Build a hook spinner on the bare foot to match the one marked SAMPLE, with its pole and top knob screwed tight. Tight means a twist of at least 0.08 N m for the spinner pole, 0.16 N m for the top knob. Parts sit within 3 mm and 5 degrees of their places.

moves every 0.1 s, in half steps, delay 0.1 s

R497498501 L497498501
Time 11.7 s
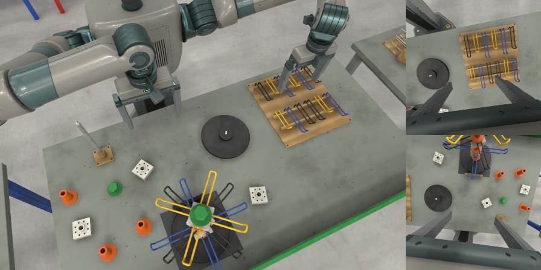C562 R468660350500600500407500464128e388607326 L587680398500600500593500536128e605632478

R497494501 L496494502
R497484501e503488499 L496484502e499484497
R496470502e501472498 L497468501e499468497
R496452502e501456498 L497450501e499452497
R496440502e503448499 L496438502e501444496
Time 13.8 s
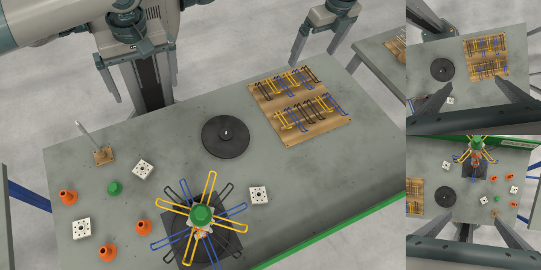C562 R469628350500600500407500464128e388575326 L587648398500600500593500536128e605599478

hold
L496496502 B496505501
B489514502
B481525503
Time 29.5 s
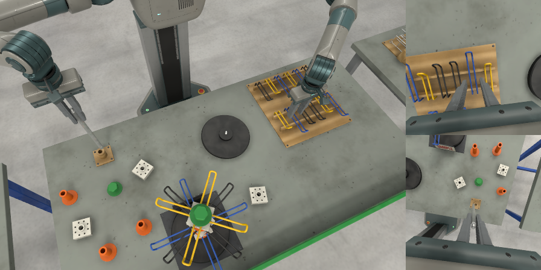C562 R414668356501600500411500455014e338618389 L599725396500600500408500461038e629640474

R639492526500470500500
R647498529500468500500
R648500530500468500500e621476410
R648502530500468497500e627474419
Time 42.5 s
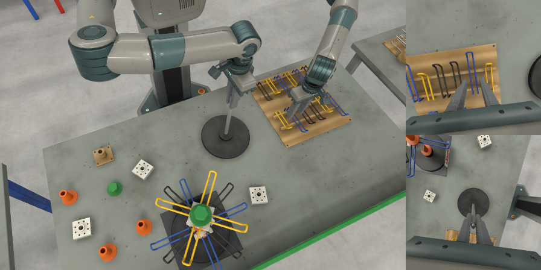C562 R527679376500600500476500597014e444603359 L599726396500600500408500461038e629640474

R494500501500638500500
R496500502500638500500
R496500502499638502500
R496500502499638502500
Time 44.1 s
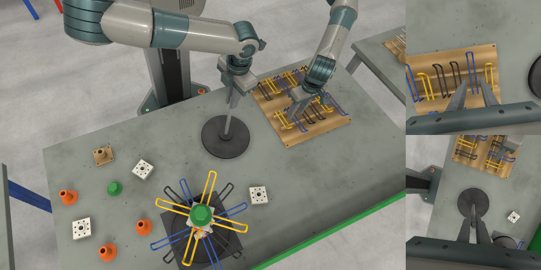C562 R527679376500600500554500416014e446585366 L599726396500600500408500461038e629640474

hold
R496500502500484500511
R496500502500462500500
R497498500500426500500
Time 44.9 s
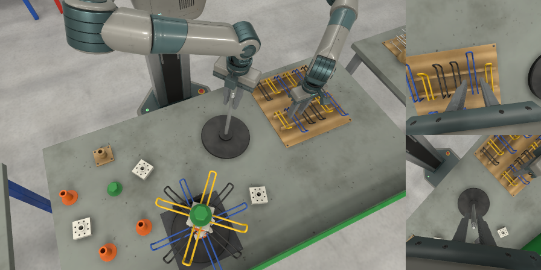C562 R527679376500600500595500468025e445592363 L599726396500600500408500461038e629640474

R497498500500362500500e498532489
R497498500500362500500
R497498500498362499500
R499498502500362500500
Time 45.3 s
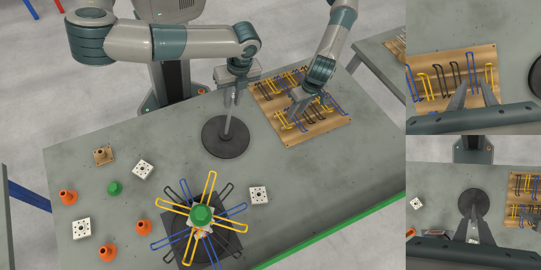C562 R527679376499600500588501548025e445597361 L599726396500600500408500461038e629640474

R496500502500362500500
R497498500500362500500
R497498500500362500500e502526494
R497498500500360500500
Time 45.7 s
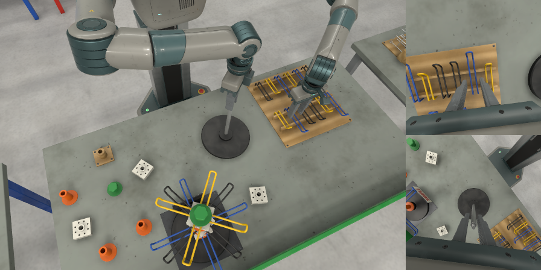C562 R527679376499600500523501597025e444602360 L599726396500600500408500461038e629640474

R498498503500360500500
R498500503500362500500
R497498500500362500500e501522496
R497500500500362500500
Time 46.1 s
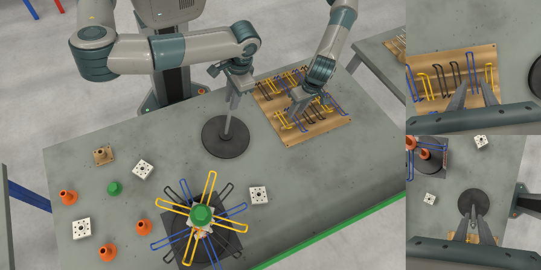C562 R527679376500600499444501583025e444606359 L599726396500600500408500461038e629640474

R497498500500362500500
R498498503500362500500
R498498503500362500500
R496498502500360500500e504516498
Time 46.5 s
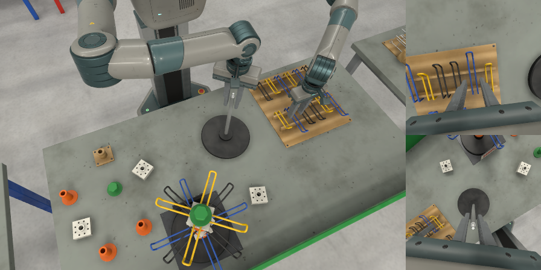C562 R527679376500600499401501514025e444610358 L599726396500600500408500461038e629640474

R497498500500360500500
R497500500500362500500
R497500500500362500500
R497498500500362500500
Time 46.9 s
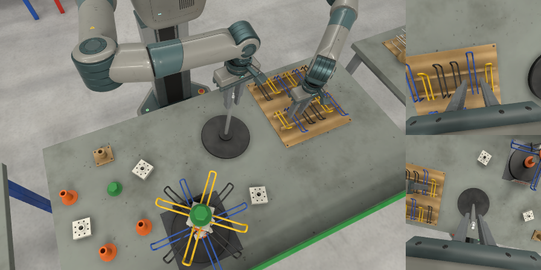C562 R527679376501600500423501436025e444613357 L599726396500600500408500461038e629640474

R496498502500372500475
R498498503500424500500
R497498500497488500500
R497498500500554500500e502494501
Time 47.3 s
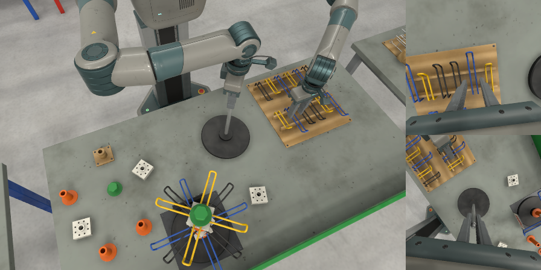C562 R527679376500600500476500403014e444615357 L599726396500600500408500461038e629640474

R497498500500600500500
R497498500500626500500
R497498500500636500500e500484503
R497498500500638500500
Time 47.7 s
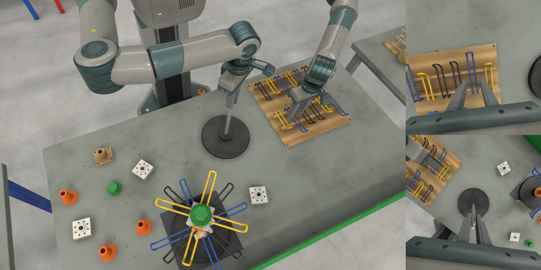C562 R527679376500600500427500432014e444612358 L599726396500600500408500461038e629640474

R497498500500640500500
R497498500500640500500
R497498500498638499500
R496498502498638499500e502480504
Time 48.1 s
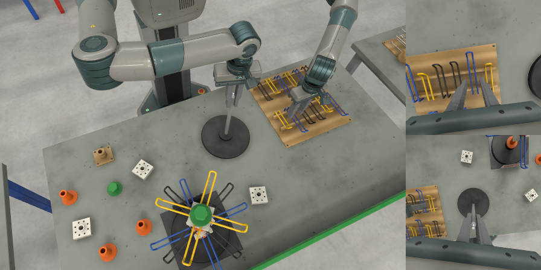C562 R527679376500600500400500508014e444609358 L599726396500600500408500461038e629640474

R497498500498638499500
R497498500498638499500
R496498499498638499500
R496498499498638499500e504480505
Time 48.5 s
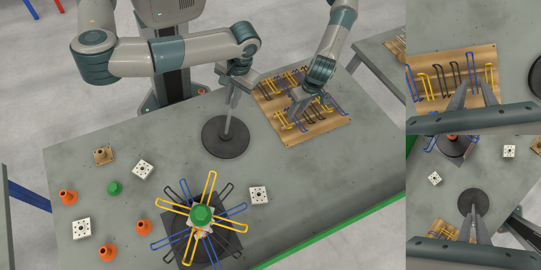C562 R527679376500600500439500579014e444606359 L599726396500600500408500461038e629640474

R497498500500640500500
R497498500500640500500
R496498502500638500500e509474509
R496498502500638500500
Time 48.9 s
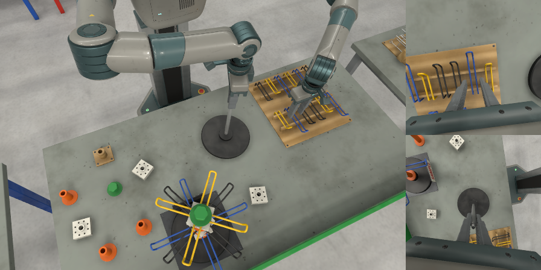C562 R527679376500600500518500598014e444602360 L599726396500600500408500461038e629640474

R497498500500638500500
R497498500499638502500
R497498500499638502500
R496498502500640500500
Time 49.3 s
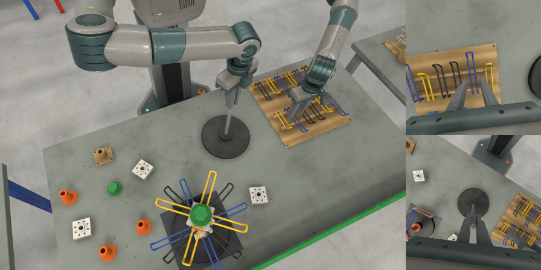C562 R527679376500600500585500553014e445597361 L599726396500600500408500461038e629640474

R494498501500640500500
R496498502500638500500e509466514
R497498500500638500500
R497498500500638500500
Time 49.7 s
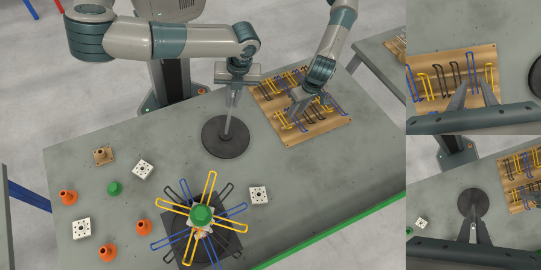C562 R527679376500600500596500473014e445591363 L599726396500600500408500461038e629640474

R497498500500632500500
R496498502500592500500
R497498500500548500500
hold
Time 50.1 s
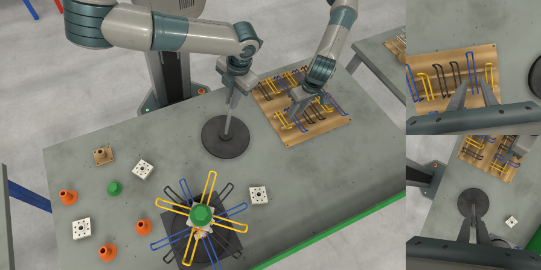C562 R527679376500600500557500418014e446587365 L599726396500600500408500461038e629640474

hold
hold
hold
R496498502500484500510
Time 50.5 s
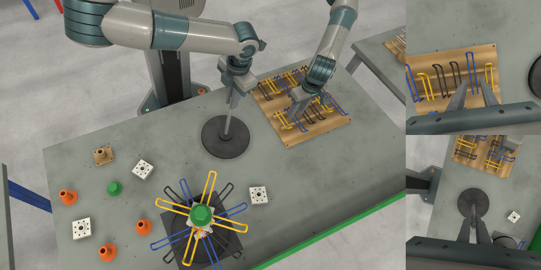C562 R527679376500600500554500416014e446586365 L599726396500600500408500461038e629640474

R496498502500464500500
R496498502500428500500
R496498502500394500500
R497500500500372500500
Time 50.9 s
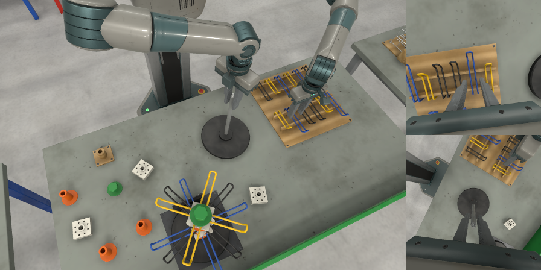C562 R527679376500600500581500441024e445590364 L599726396500600500408500461038e629640474

R497498500500364500500
R497500500500362500500
R497498500500362500500e501528491
R497498500500362500500
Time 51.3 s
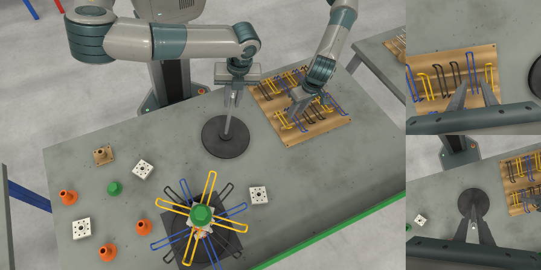C562 R527679376499600501598500519024e445596362 L599726396500600500408500461038e629640474

R497498500498362499500
R496498502498362499500
R497498500500362500500
R497498500500362500500
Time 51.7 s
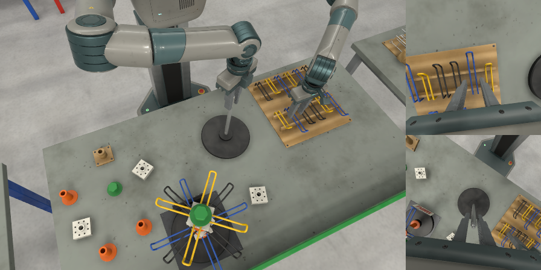C562 R527679376499600500552501585024e444600360 L599726396500600500408500461038e629640474

R499500502500362500500
R496500502500362500500
R498498503500362500500e501522496
R497498500500362500500
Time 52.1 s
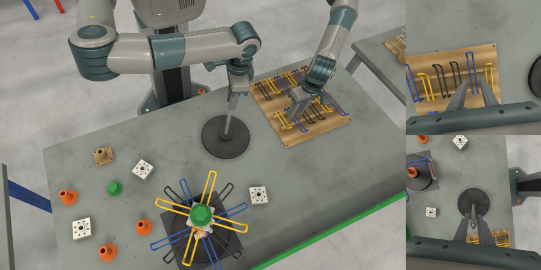C562 R527679376500600499472500596024e444605359 L599726396500600500408500461038e629640474

R497498500500360500500
R497500500500360500500
R497498500500362500500
R497498500500362500500e502518497
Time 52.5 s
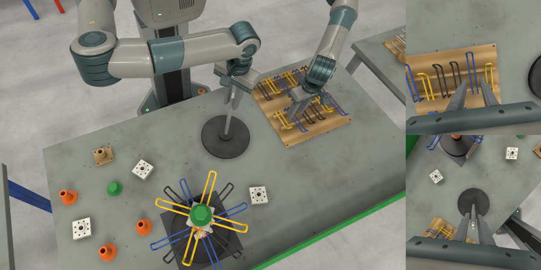C562 R527679376500600499410500543024e444609358 L599726396500600500408500461038e629640474

R496498502500362500500
R496498502500362500500
R498500503500362500500
R499500502500362500500
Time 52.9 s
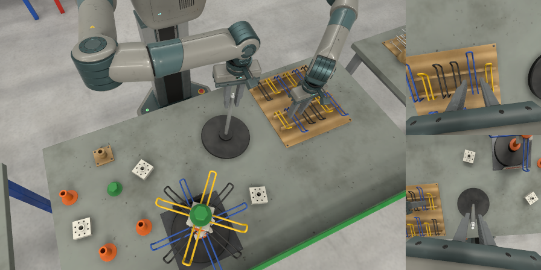C562 R527679376500600500407500463024e444612357 L599726396500600500408500461038e629640474

R499498502500362500500
R496498502500362500500e503512500
R496498502498370499476
R497498500498422499500
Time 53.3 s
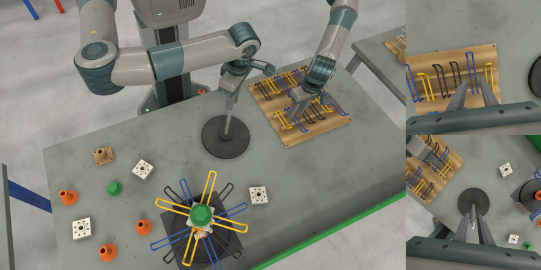C562 R527679376500600500464501407014e444614357 L599726396500600500408500461038e629640474

R497498500500486500500
R497498500500556500500
R497498500500602500500
R497498500500628500500
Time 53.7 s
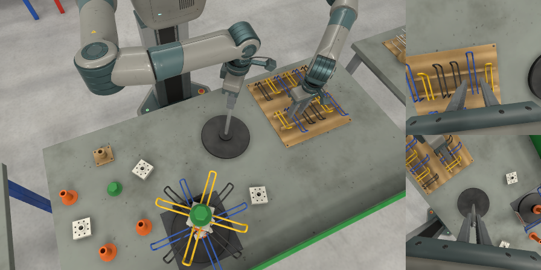C562 R527679376500600500450500413014e444614357 L599726396500600500408500461038e629640474

R497498500500636500500
R497498500500638500500e500482503
R497498500500638500500
R497498500500638500500
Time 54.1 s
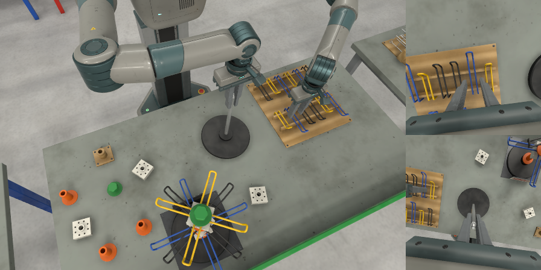C562 R527679376500600500403500477014e444611358 L599726396500600500408500461038e629640474

R497498500500638500500
R496498499498638499500
R496498499498638499500
R496498499498640499500e504478505
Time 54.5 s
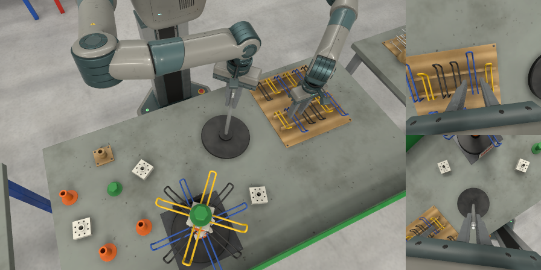C562 R527679376500600500417500556014e444608358 L599726396500600500408500461038e629640474

R496498499498640499500
R496498499498638499500
R496498499500638500500
R496498499500638500500
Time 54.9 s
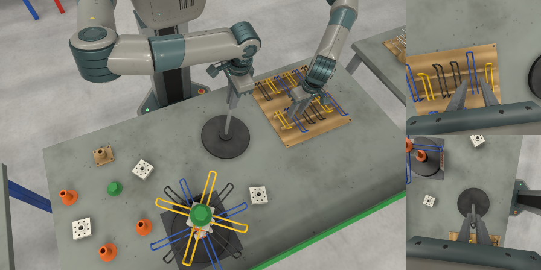C562 R527680376500600500486500599014e444605359 L599726396500600500408500461038e629640474

R494498501500638500500e503474507
R496498502500640500500
R496498502499640502500
R496498502499638502500
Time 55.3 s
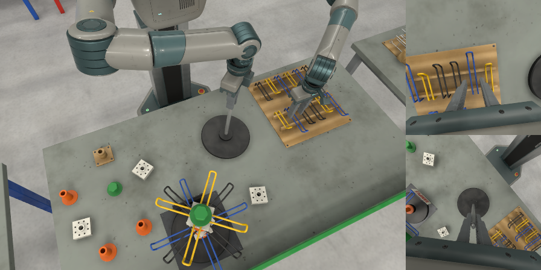C562 R527680376500600500565500576014e444600360 L599726396500600500408500461038e629640474

R496498502500638500500
R496498502500638500500
R496498502500638500500
R496498502500638500500e508468513
